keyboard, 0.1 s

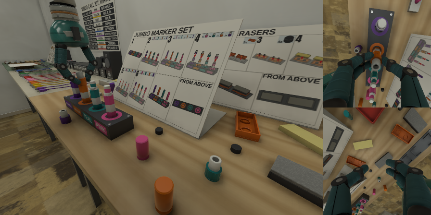R 313 -38 168, 1 100 0, 2 0 -100, 39, tips 0 -29 145, 12 28 146, -12 28 146. L -246 86 405, 0 100 0, 59 0 81, 16, tips 0 17 145, 12 -16 146, -12 -17 146. Base. Head 40 25. Camera 204, 0 42 91, 100 0 0

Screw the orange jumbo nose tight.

L> e11 x16 index 0 1 -1 middle 0 1 -1
